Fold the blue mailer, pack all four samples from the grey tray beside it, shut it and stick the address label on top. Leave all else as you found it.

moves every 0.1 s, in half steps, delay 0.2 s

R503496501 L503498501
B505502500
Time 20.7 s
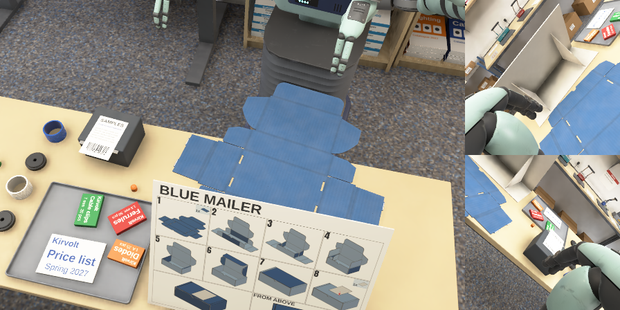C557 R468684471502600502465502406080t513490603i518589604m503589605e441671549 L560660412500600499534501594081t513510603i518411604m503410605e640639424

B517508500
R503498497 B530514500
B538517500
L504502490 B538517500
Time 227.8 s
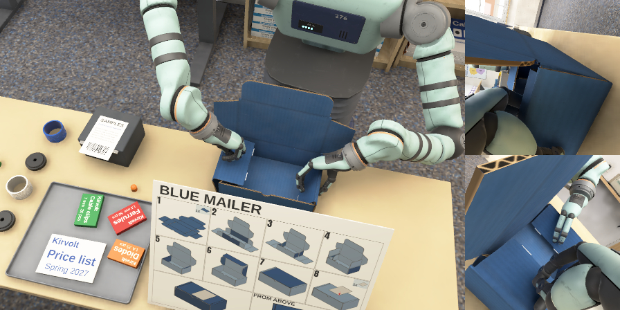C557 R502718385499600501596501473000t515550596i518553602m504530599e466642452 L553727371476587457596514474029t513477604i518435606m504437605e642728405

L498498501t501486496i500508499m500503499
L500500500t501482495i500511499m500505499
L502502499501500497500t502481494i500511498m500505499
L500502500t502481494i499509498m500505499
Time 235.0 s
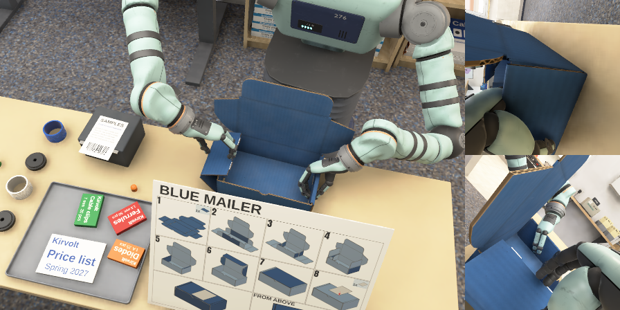C557 R495713386521597493594478474044t512511605i517568606m504568605e458649458 L554732370484585450597503474004t509465602i517449603m504448603e642728405

R498512501491502484500
R500516500491502484500
R501520497492502486500
R504518498493502488500
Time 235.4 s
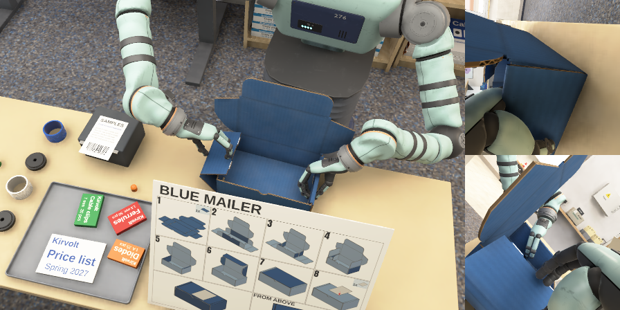C557 R495715386533594487590465475044t512511605i517568606m504568605e453654461 L554732370484585450597503474004t509465602i517449603m504448603e642728405

R509518496492502491500
R522518491491502495500
R534516488492504501500t501507500
R539518485493504503500t502513500
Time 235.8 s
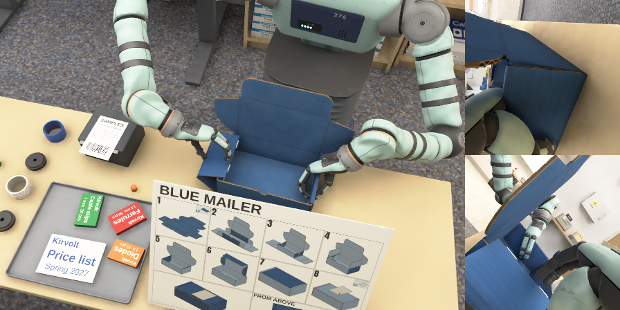C557 R495717385539590479587457475053t511502604i517568606m504568605e451659463 L554732370484585450597502474004t509465603i517449603m504448603e642728405

R541522485493502503500t502519500
R538528486493502505500t502524500
R529534487493502505500t503528499
R526538489492500506500t503532498
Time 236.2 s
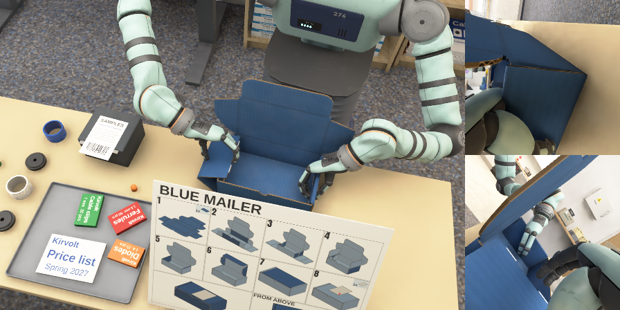C557 R499717384530591473589463474062t511493603i517568606m504568605e451657463 L554732370485585450597502474004t509466603i517450603m504448603e642728405

R520536491492500506500t506530497 Lt507479490i500508497
R518532492496500500500t510529496
Rt512530496
Rt513530495
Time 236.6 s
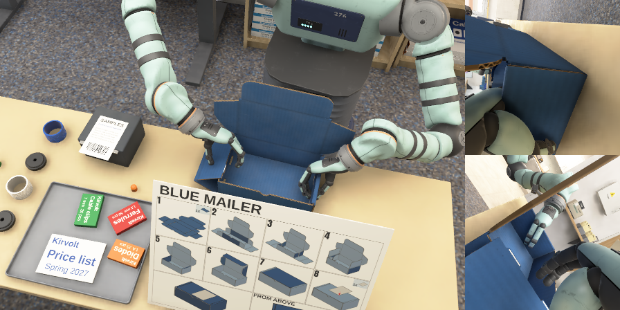C557 R501720383519593468592471473053t505502603i517568606m504568605e453654462 L555732370485585450597502475004t509466603i517450603m504449603e642728405

Rt514530495
Rt515531494
Rt516531494
Rt517532494
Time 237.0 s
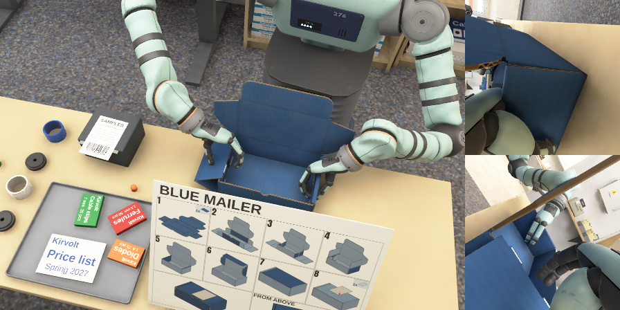C557 R500720383518593467592472472050t506505603i517568606m504568605e453653463 L555732370485585450597502475004t509467603i517450603m504449603e642728405

Rt517532494
Rt518533494
R521520493t519531495i500503500m500503500
R519502494503496486500t520525497i500509500m500509500
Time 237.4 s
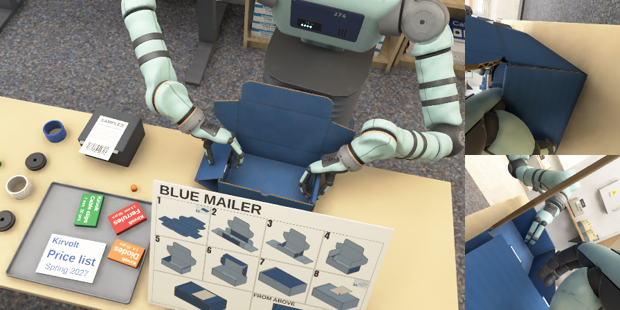C557 R500720382518593467592472472050t507506604i517568606m504568605e453653463 L555732370485585450597502475004t509467603i517450603m504449603e643728405

R515484494504496483500t521518500i500514500m500514500
R508476499504498483500t518507502i500514500m500516500
R499476503501500487500t512495502i500510499m500513500
R492478506500500489500t506485501i500507499
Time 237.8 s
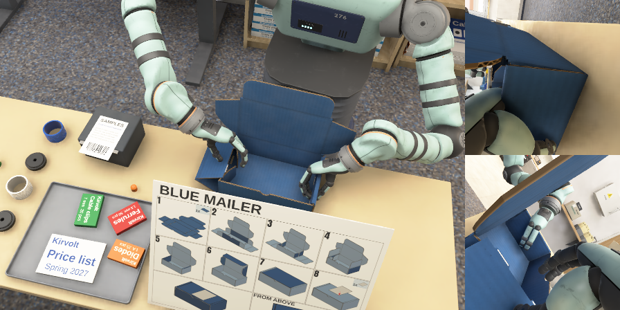C557 R502716382523592469591468473049t522518605i517579606m504579606e453653463 L555732370484585450597503475004t509466603i517450603m504449603e643728405

R485482506502500490500t498482499
R480490504502500488500t493482498
R472496505501498487500t486485498
R458504509499498483500t489490498
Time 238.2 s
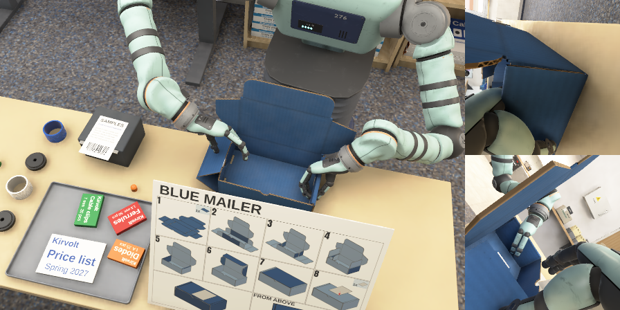C557 R500712383530591470588462473073t528502606i518588605m504589606e451653465 L555732370484585450597503474004t510466603i517450603m504449603e643728405

R455512512499498481500t490494498
R469524509500498485500
R484532504500498489500
R494536500499500492500
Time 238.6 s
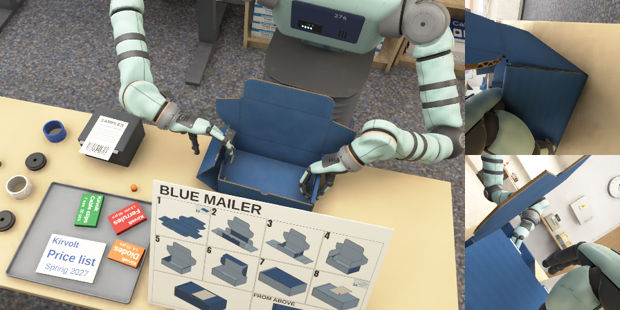C557 R492714385541586470583451474080t515490603i518589604m504589605e448659469 L555732370484585450597503474004t510466603i517450603m504449603e642728405

R502532499499500494500e501522487
R516522497
R529512492
R537504489
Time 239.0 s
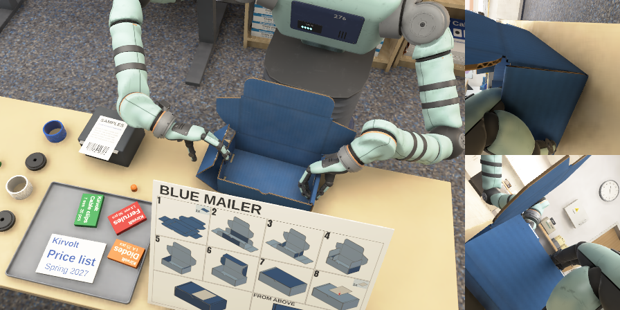C557 R492721385546583470581446475080t513489603i518589604m504589605e447664468 L554732370484585450597503474004t510466603i517450603m504449603e642728405

R538500486
R530492489499502503500
R525488494498502505500t500501500
R524490496499502507500
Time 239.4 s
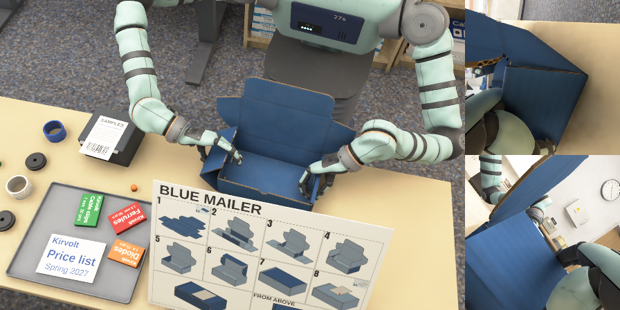C557 R499721383546583470581447475080t513489603i518589604m504589605e448665464 L554732370484585450597503474004t510466603i517450603m504449603e642728404

R526492495499502509500
R527494493501502513500
R525496492502500510500
R513498495500500506500
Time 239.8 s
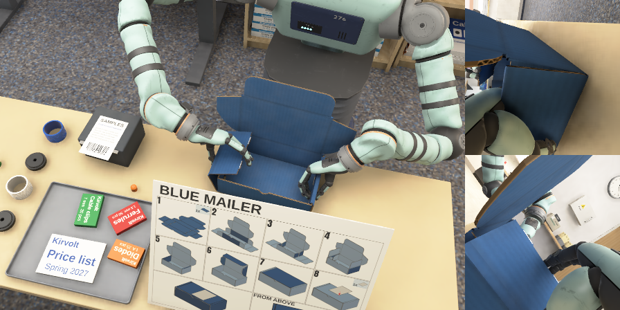C557 R504719382540586468584451474080t512489603i518589604m504589605e449662463 L554732370484585450597503474004t510466603i517450603m504449603e642728404

Rt501501500
hold
R500500500t500502500
Rt500502500
Rt500503501
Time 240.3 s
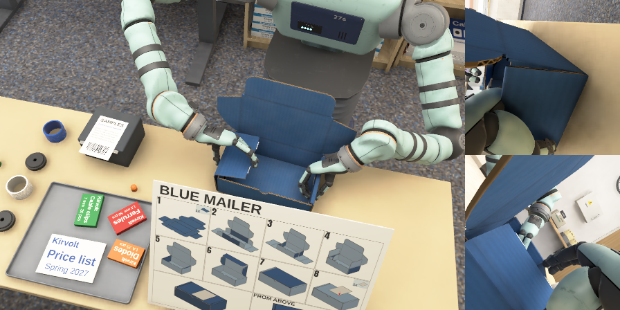C557 R506719381536588468586455474080t514489603i518589604m504589605e451660462 L554732370484585450597503474004t510466603i517450603m504448603e642728404

Rt500504501
Rt500506502
hold
Rt500504501
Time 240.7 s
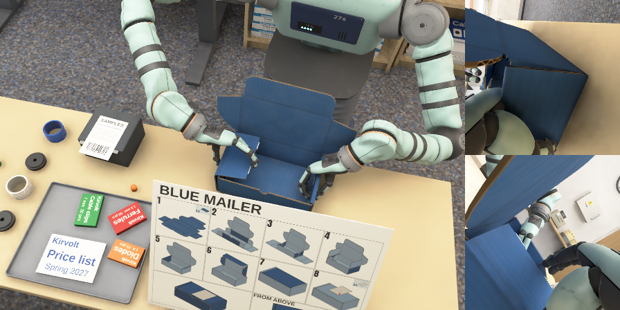C557 R506719381536588468585455474080t513491603i518589604m504589605e451660462 L554732370484585450597503474004t510466603i517450603m504448603e642728404

Rt500502500
Rt500501499
hold
hold
